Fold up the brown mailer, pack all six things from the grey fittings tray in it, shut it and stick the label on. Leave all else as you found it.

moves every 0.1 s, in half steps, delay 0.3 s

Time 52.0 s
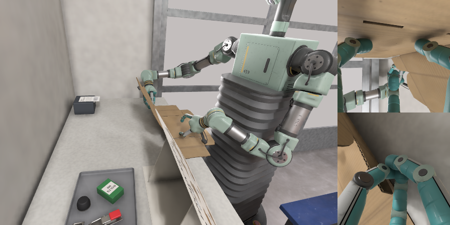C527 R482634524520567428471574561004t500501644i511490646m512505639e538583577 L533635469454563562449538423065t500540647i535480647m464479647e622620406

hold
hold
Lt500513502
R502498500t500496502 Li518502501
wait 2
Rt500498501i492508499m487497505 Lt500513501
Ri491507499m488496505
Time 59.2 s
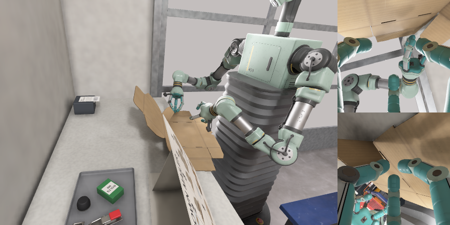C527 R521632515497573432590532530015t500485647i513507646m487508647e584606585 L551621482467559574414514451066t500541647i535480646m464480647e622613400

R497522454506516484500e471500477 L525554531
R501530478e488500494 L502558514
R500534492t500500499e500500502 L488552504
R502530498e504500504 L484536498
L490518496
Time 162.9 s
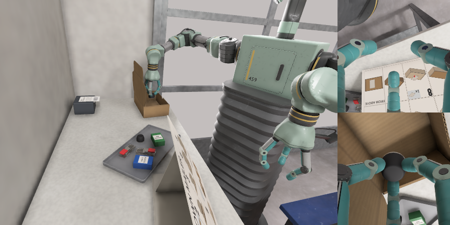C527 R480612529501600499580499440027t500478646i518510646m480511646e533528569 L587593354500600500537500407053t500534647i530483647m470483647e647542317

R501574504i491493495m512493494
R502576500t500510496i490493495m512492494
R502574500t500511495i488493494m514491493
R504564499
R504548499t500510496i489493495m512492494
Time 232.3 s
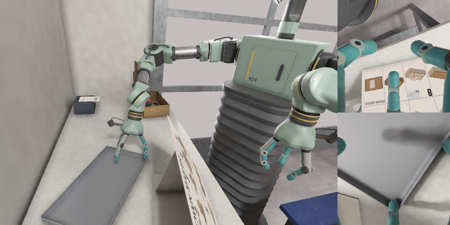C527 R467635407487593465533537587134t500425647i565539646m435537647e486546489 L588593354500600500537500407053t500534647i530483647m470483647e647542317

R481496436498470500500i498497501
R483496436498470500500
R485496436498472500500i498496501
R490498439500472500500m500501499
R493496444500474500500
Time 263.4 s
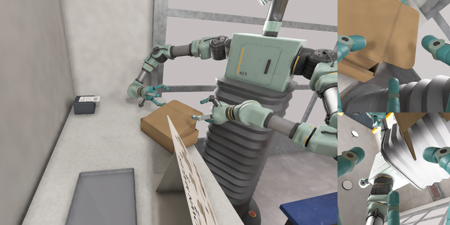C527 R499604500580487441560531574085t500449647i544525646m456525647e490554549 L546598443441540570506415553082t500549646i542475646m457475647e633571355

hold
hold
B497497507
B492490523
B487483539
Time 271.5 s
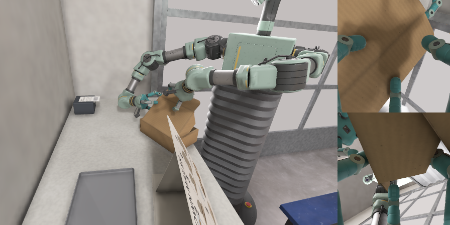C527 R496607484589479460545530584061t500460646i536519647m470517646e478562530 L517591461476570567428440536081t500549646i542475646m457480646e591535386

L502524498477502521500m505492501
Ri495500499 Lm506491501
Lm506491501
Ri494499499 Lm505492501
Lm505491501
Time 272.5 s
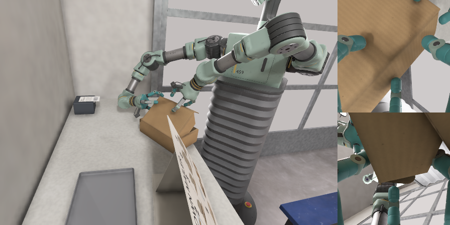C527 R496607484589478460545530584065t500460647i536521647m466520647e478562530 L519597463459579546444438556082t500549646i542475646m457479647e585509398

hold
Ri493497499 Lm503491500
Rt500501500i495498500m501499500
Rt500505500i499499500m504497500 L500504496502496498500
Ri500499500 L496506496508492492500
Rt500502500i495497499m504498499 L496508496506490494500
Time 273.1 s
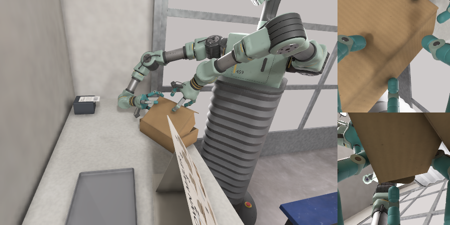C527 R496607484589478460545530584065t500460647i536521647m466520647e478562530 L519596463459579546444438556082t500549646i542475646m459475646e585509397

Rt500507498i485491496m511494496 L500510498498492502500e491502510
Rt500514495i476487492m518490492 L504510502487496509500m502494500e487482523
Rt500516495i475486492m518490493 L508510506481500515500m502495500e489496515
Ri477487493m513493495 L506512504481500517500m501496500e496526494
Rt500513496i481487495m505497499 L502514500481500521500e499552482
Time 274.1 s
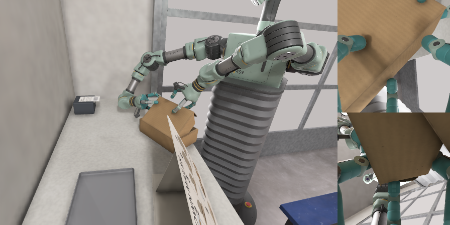C527 R496607484589478460545530584045t500466646i532520645m484510641e478562530 L519600464451579538448439559082t500549646i542475646m459473646e585514396

Rt500506499i491492499m492504504 L474516468515498485500m506498500e491502510
Rt500509498i488490497m494503503 L472510470515498487500
Ri487489496 L471508472515498489500m511497500
Rm499501501 Lm512498500
Rm502499499 Lm513500500
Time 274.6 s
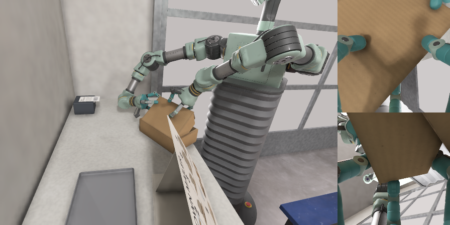C527 R495607484589478460545530584046t500464646i534520646m484509640e478562530 L515604460455579540445439557086t500549646i542475646m450476647e584516396

Rt500511497i487491497m503498499 Lm514501499
Lm515502499
Lm515502499
Rt500510497m501500500 Lm515503499
Rt500505499i493495499 Lm516504499
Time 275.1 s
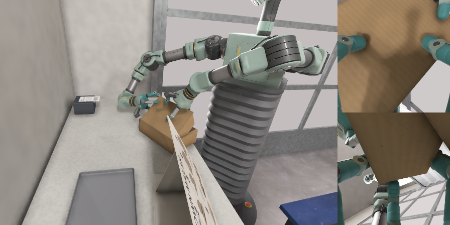C527 R495607484589478460546530584048t500464646i533518646m481511643e478562530 L512605457459579546441439553086t500549646i542475646m453472647e585522394

Rt500500501i499500500m499500500 Lm516504499
R504496502502498504500t500499500i501501500m498501500 Li499500501m517504499
Rt500498500i502501500m497502500 Lm516505499
R502496500502498506500t500500499i499500500m498501500
R500496500t500499500i500501500m498501501 Li497499500m512506498
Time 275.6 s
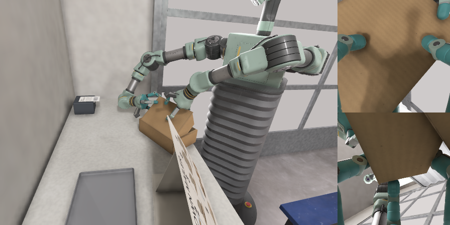C527 R495607484589477460546530584049t500463646i534519646m482510642e478562530 L512605457459579545441439553085t500549646i543476646m455473647e585522394

Rt500493500i506505500m487508502 Li496498500m510506498
R500496502500500504500t500491500i507506500m484510503 Lm509506498
R500496500t500490500i508506500m484510503 Li495497499m507505498
R500496500500500504500t500496500i508505500m488507502 Li495497500m506505499
R500496500t500497500i511506500m490505501 Li495496500m505505499
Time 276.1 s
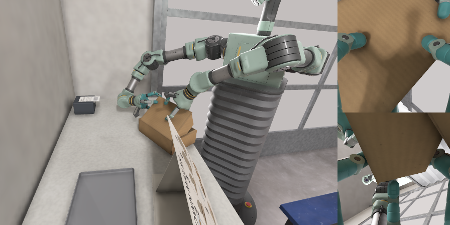C527 R495607484589480460544531584058t500458646i537521646m477513643e478561530 L512605457458579545441439553081t500549646i544477647m462474647e585522394

R500496500502500504500i512505500 Li494496500m504504499
R498496504502502504500i512505499m496502500 L504498502498498502500m503504500
R496498508504504506500i511504499 L508500504494500508500i494495500
R493498514504508508500i511503498 L512500509489502511500m503503500
R491496516505510510500i510503499 L517502513485504513500m503502500e484460531
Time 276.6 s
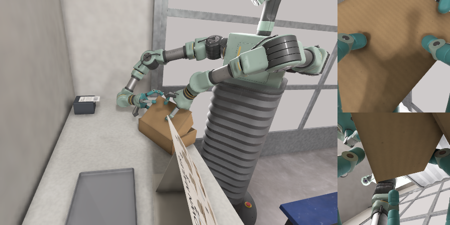C527 R494606484590482460544531584084t500449646i543527647m458524646e478561531 L512605456458579545441439553079t500549646i544477647m462477646e585522394

R489494521507514512500 L519504515485504513500e493488512
R480490529513526521500 L523512517485504513500m503500500e503528488
R476486531515532525500i497498500 L519514515487502515500i495498499e507552476
R483488525513528521500i491496500 L519518515487500517500i494499499m503499500
Ri490495500 L517516515487498517500
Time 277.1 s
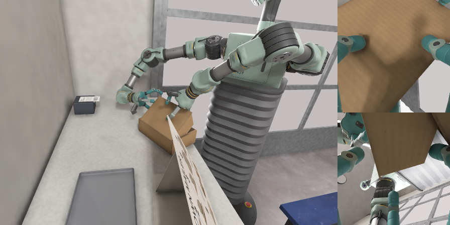C527 R492606487588488455547531583092t500449646i553530646m456525646e478557535 L513606457453579540447439559081t500549646i543474647m459478646e583515398

L515516513489498515500i493500499m503498499
R502496500 L511516511491500512500i492500499
Li492501499m503498499
L506506504498500504500m504498500
Li492502500
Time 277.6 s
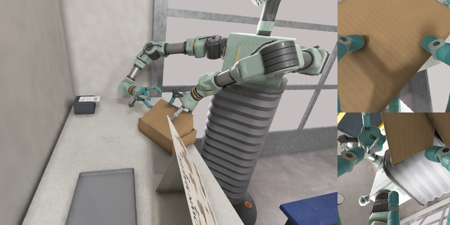C527 R488605490581501442555531577086t500449646i545526646m456525646e480549546 L516609460445577532454439565083t500549646i544474646m458478647e585526393

Lm505498500
Li492502500m505498500
Rt500502500i498499500m502499500 Li492502500
R487498485504514502500t500510500i491495500m509495500 L504506504498504500500i492502500m505499500e500514500
R464500462508532504500t500512500i489494500m511494500 L504516508498508502500i492502500e498528498
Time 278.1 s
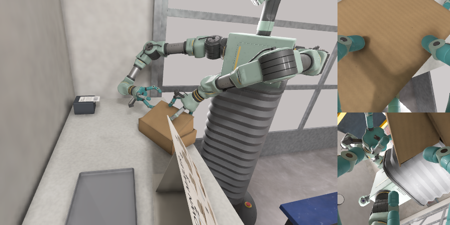C527 R488605490581501441555531577086t500449646i544525646m456525646e480549546 L516610460442575530456439566083t500549646i543474646m457476646e585530392

R441502449512550509500t500512500i489494500m510494500 L505522510498508504500i492502500m506499500e502540496
R423504448512560509500t500511500i490494500m510494500 L507522512498506502500e502544498
R410508459513566511500t500511500i490494500m510494500 L513516515502502496500m506501500e502532498
R399510470513568511500t500511500i490494500m510495500 L519506521509502486500e504524496
R391514488515572511500t500503499i496498499m504498499 L525500525515502483500i492500500m507502500e502510498
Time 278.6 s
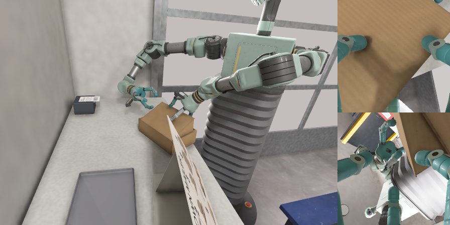C527 R482606484570506428567529568061t500462646i534519646m467519646e480548547 L516612461441575531458439568083t500549646i542476646m457474647e585533392

R386518502515572511500t500500501i500500501m501500500 L530502530515502481500m506503499e500504500
R383520521515574511500t500501500i498499500m502499500 L532504530515500483500m502502500
R380522537515574511500t500509498i490494497m510494497 L532510530515500483500i496498500m497501500
R379524557517574513500t500503500i497498500m502499500 L531514528517500481500i497497500m495500500
R378526571517572513500t500506499i493496498m507496498 L529518526517502481500i498497500
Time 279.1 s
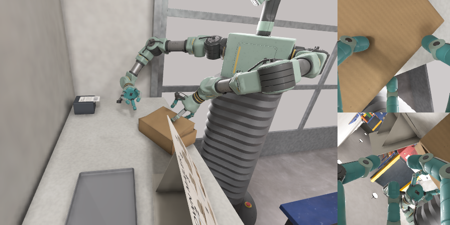C527 R459610479529518406590530533042t500471646i525514646m475514646e482544553 L520614465448577536454439565077t500549646i539478647m463475646e586538391

R383528588515572511500t500497501i503502502m497502502 L523518519517500483500i499496500
R388528600515570511500 L517516515515500487500i500496500
R398526610515568511500t500497501 L512512509i501497500
R407524617515564511500 Li502497500
R419522616513558511500 L510486497502500498500i502497500
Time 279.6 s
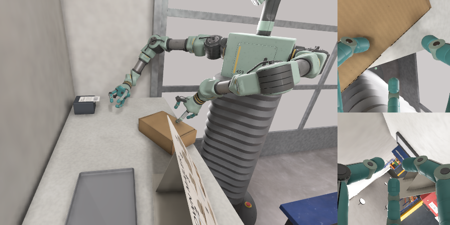C527 R433616492479528406593535490030t500476646i520511646m481511646e485541558 L525617471458579544446439558079t500549646i538477647m458476646e586540392

R432522612512552509500 L517462491t500498500i498499500m502501500
R444518599510544509500 L524442473t500490500i491505500m509505500e519440479
R459514586510536507500 L531438456t500488500i491508500m510506500
R475506559506526504500 L535440442t500488500i491508500m510506500
R488500533 L538444436t500488500i490507500m510506500
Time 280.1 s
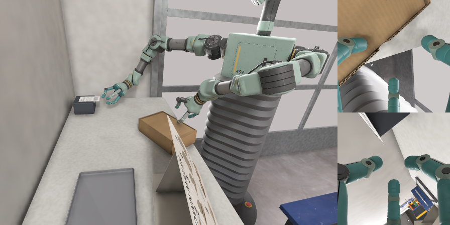C527 R414621515442534426579543457035t500474647i522513647m478513647e486541560 L527615470460579547445438556079t500548646i539475646m459476646e587539391

R497498514502506502500 L529456450t500488500i490506500m510506500
L520474469t500488500i491505500m510506500
Lt500495500i496503500m504502500
Lt500496500i497502500m504502500
Lt500498499i496502499m504502499
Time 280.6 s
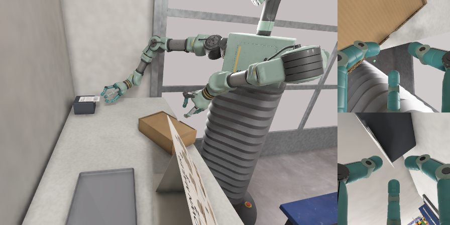C527 R409623525431534436572547448035t500474647i522513647m478513647e486542560 L533604459460579547445438556042t500528646i524486647m474485647e595527383

Lt500499500i499500500m501500500
Lt500497499i496502499m504502499
Lt500492497i490506495m510506495
R504494498 Lt500501500i500501500m500501500
Lt500503501i503498501m498499501
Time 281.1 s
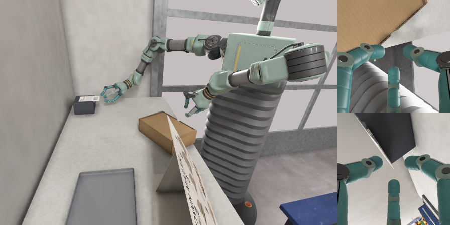C527 R409623525431534436572547448035t500474647i522513647m478513647e486542560 L533604458460579547444438556030t500523646i519489646m479488646e596525382

Lm495497503
hold
hold
R480496493t500501500i499499500m501499500
R461496486t500504499i495497498m505497498
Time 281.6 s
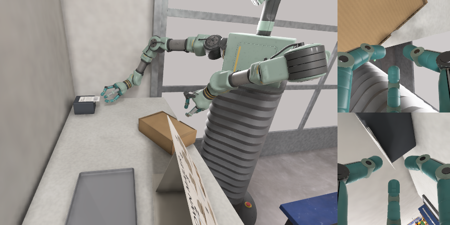C527 R409623525431534436572547448035t500474647i522513647m478513647e486542560 L533604458460579547444438556029t500523646i519489646m480489646e596525382

R447496481t500503500i498499500m502499500
R451496481500502500500t500503499i496498499m503498499 L502498502
R467496488t500499501i501501501m499501501
R484496493t500500501
hold
Rt500504500i497498500m503498500
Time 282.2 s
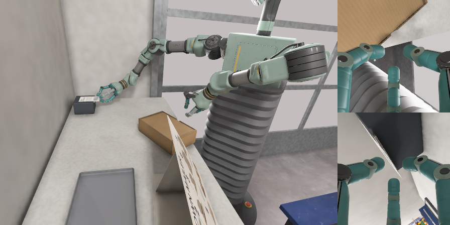C527 R401623523431534436572547448029t500477646i519511646m481511646e484546556 L533604458460579547444438556030t500523646i519489646m480489647e596525382

Rt500506499i496497500m504497500
Rt500506500i496497500m504497500
Rt500505500i496498500m504497500
Rt500505500i495498500m504498500
Rt500506500i495498500m505498500
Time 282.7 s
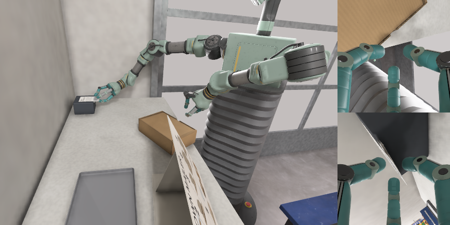C527 R399623522431534436571547448025t500480647i518510647m482510647e484547555 L533604458460579547444438556030t500523646i519489646m480489647e596525382

Rt500505500i495497500m505498500
Rt500505500i495497500m505497500
Rt500505500i495497500m505497500
Rt500505500i495497500m505497500
Rt500501499i495497499m505497499
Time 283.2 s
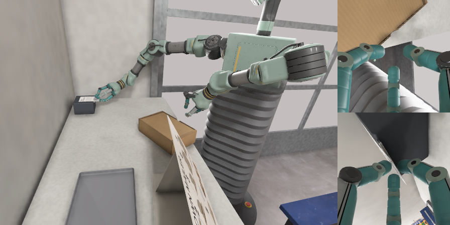C527 R399623522431534436571547448010t500489647i512507647m488507647e484547555 L533604458460579547444438556030t500523646i519489646m480489647e596525382

Rt500503498i496497497m503498498
Rt500506496i492495494m507496495
Rt500510495i488493492m511495493
R504494500t500508496i489494493m510496494
R508488502
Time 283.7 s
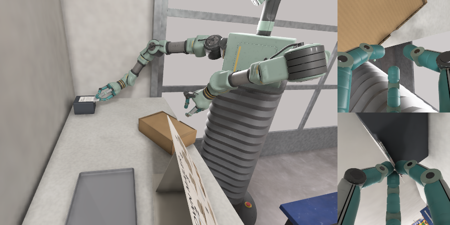C527 R399623522431534436571547448002t500491647i509505648m492503647e484547555 L533604458460579547444438556030t500523646i519489646m480489647e596525382

R512478503t500506497i492495495m508497495
R520466505i491495495
R526450507t500507497i490495495m509496495
R528438510t500506497i492495495m508496496
R526436507m507496496
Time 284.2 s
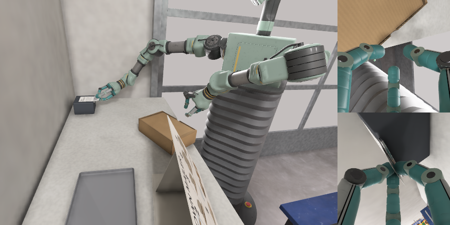C527 R399622522431534436571547448000t500493646i508504646m493503646e484546556 L533604458460579547444438556030t500523646i519489646m480489647e596525382

R518452503
R512472501i492495496
hold
hold
hold
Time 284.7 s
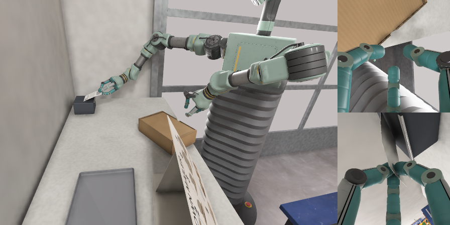C527 R403612523431534437571547448000t500494646i507505646m493503646e488536564 L533604458460579547444438556030t500523646i519489646m480489647e596525382

Ri492495495
R517480489500498500500
R538452470500492500500
R567430450498488500500
R596426439498486500500
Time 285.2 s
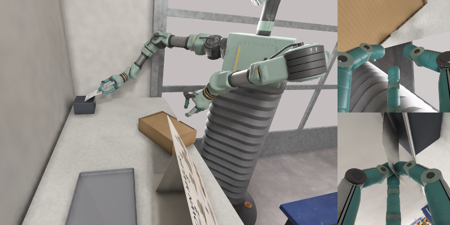C527 R404611523431534437571547448000t500494646i507505647m493503646e489535565 L533604458460579547444438556030t500523646i519489646m480489647e596525382

R620436433498484498500
R634452431498484498500t500506497i491494495m509496495
R642466434498484498500t500507496i490494494m510495494
R646478438498484498500t500508496i489493493m511495494
R643488446498484498500e529486526
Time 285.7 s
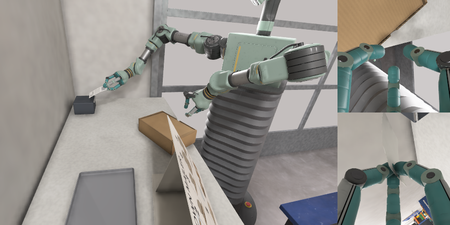C527 R417601514435534432575546452000t500494646i507505647m493503646e496525573 L533604458460579547444438556030t500523646i519489646m480489647e596525382

R635494451498484498500
R616496460498484498500
R592498467498484498500t500507497i491494495m509495495
R563500479498486498500t500505497i492495495m507496496
hold
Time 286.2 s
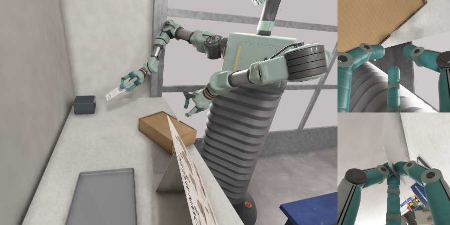C527 R445596501443535425580544460000t500494646i507505647m493503646e504519580 L533604458460579547444438556030t500523646i519489646m480489647e596525382

R516498497
hold
hold
hold
R502496498 L504498498
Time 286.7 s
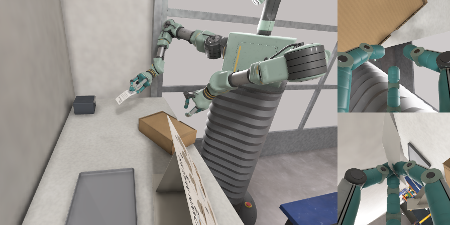C527 R457597496450535421584543466000t500493646i507504646m493503646e504519581 L533604458460579547444438556030t500523646i519489646m480489647e596525382

R500498494500498500500 L502498496 B499501498
R497498488 L500498494500498500500 B499502495
R495498482500496500500 L500496492500496500500 B498503492
R493496474500496500500 L501496488 B497504490
R489496468500494502500 L499498484500494500500 B496505488
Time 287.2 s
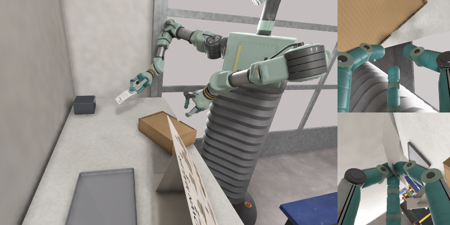C527 R457597496450535421584543466000t500493646i507504646m493503646e505519581 L533604458460579547445438556030t500523646i519489646m480489647e596525382

R485496461500494502500 L497498482500492500500 B496505486
R483496456500492500500 L495498478500492500500 B496506484
R479496448500490500500 L492498474500490500500 B495507482
R478496444500490500500 L490498470500490500500 B494508480
R477496440500490500500 L492498468500488500500 B494508478
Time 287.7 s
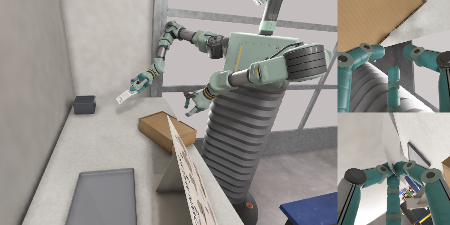C527 R458597497450535421583543466000t500493646i507504646m493503646e508521583 L534604459460579547445438556030t500523646i519489646m480489647e596525382

R476496439500490500500 L491496468500488500500 B494509477
R473496435500488500500 L491498466498488500500 B493509477
R472496432500488500500 L490498465498488500500 B493510477
R473496430500488502500 L489498465500488502500 B493510476
R473496430500488502500 L489496465500488502500 B494510475
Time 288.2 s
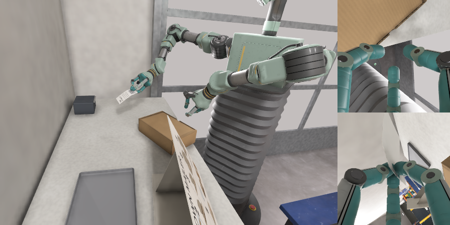C527 R458597498449535421583543465000t500493646i507504646m493503646e514525586 L534604459461579547445439556030t500523646i519489646m480489647e595526381

R474496428500488500500 L490498463500488502500e511498491 B494509476
R473496431500488500500 L489498465500488500500 B494509477
R472496433500488500500 L489498467500488500500 B493509477
R473496437500490500500 L491496469500488500500 B494508478
R477496441500490500500 L492496469500488500500 B494508480
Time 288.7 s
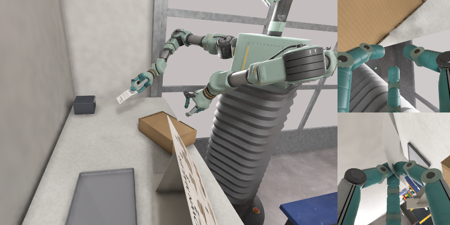C527 R458597498449534421583543465000t500493646i507504646m493503646e521531589 L534604459460579547445438557030t500523646i519489646m480489647e594526380

R478496443500490500500 L492498471500490500500 B495507481
R481498449500492500500 L492498473500492500500 B495507483
R483496455500492500500 L495498477500492500500 B496506485
R486498460500494500500 L495498479500492500500 B496505487
R489496466500494502500 L498498484 B497504489
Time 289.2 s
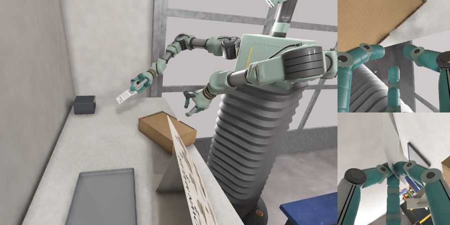C527 R458597498450535421584543466000t500493646i507504646m493503646e527538589 L534604459460579547445439556030t500523646i519489646m480489647e594526380

R493498473 L499498488500496500500 B497503492
R495496481 L500498492 B498502494
R499496488500498500500 L500498494
hold
hold
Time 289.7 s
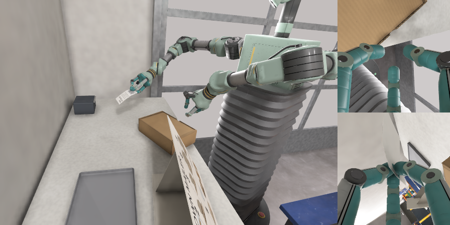C527 R458597497450535421583543466000t500493646i507504646m493503646e530541588 L533604459461579547445439556030t500523646i519489646m480489647e593526379

hold
hold
hold
E507499
E530497
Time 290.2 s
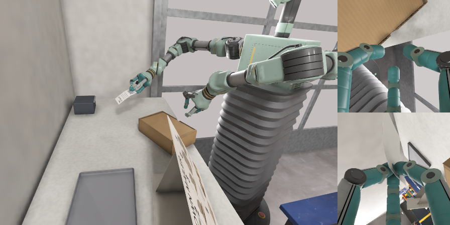C527 R457597496450535421584543466000t500493646i507504646m493503646e530542588 L533604459461579547444439556030t500523646i519489646m480489647e593526379

E562494
E594490
E614488
E614488
E595490
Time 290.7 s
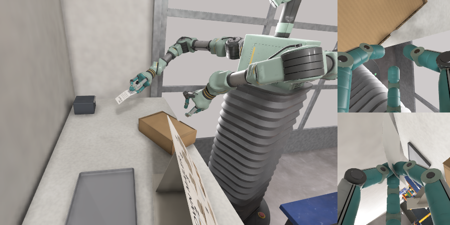C527 R457597497450535421584543466000t500493646i507504646m493503646e530542588 L533604459461579547445439556030t500523646i519489646m480489647e593526379

Rm507497496 E560494
Rt500505497
hold
hold
Rm506498496
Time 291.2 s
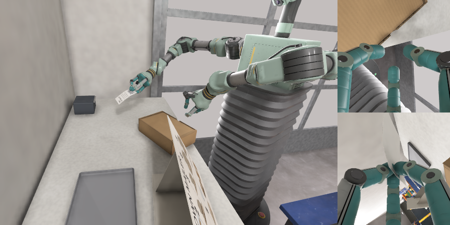C527 R457597496450535421584543466000t500493646i507504646m493503646e530542588 L533604459461579547445439556030t500523646i519489646m480489647e593526379

Rt500504497
hold
R510498496t500505498 L501496498501496498500
R539500484500496500500 L481486492506482492500
R572504471498492499500 L459476483511466485500
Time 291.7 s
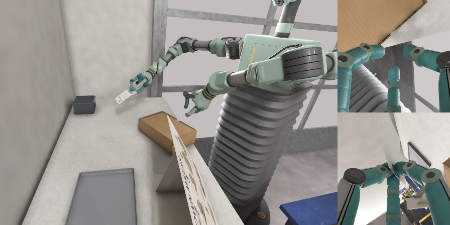C527 R457597497450535421584543466000t500493646i507504646m493503646e530542588 L533604459461579547445439556030t500523646i519489646m480489647e593526379

R597506460497488501500m507497497 L442474483515456480500
R605508454497488501500t500506498 L435478484515452478500
R611508450497488501500 L429484488515450478500
R620510445498488499500 L419488491516446476500
R620514443498488499500t500505497 L419492493516446476500
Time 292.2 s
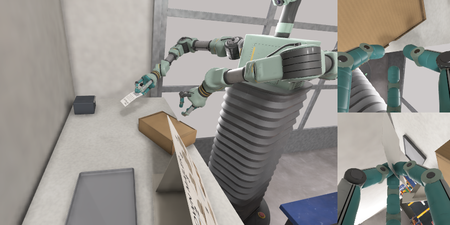C527 R467598492454534418585543469000t500493646i507504646m493503646e531542589 L526601456459580545431441542030t500523646i519489646m480489647e592526380

R598512451500490500500 L433496494512456481500
R569510463500492500500 L454498496510468487500
R548504472499494502500e483504482 L468498498506478492500
R542504476497494501500e477492478 L475498498505482493500
R540502477e469480470 L477498499505484493500
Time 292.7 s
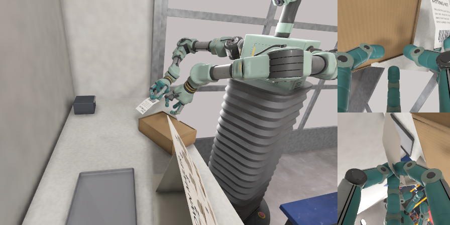C527 R489601482460533414587542475000t500494646i507505646m493504646e531544589 L510600455458582538413451509030t500523646i519489646m480489647e587528387

R539504479500494500500e468476467 L477498499505482493500
R541506478500494500500e463474459 L474498500506480492500
R551510471500492500500e454470444 L463500500509472489500
R560514464498490499500e444470425 L451502497511464483500
R561518462498488499500e449482425 L443502496515454480500
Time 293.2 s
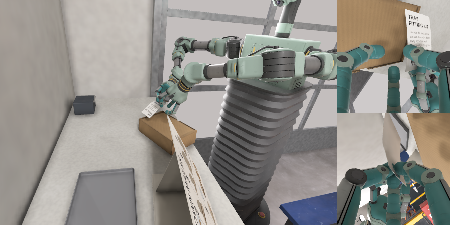C527 R497602477463532413588542478000t500494646i507505646m493504646e527542585 L504600454458583536410456495030t500523646i519489646m480489647e584530392

R556518464498488499500e458494433 L442504494516446476500
R544514473498490499500 L455502494513452479500
R528506484 L475500498
R516500493500496500500 L492496499504486495500
L502496501
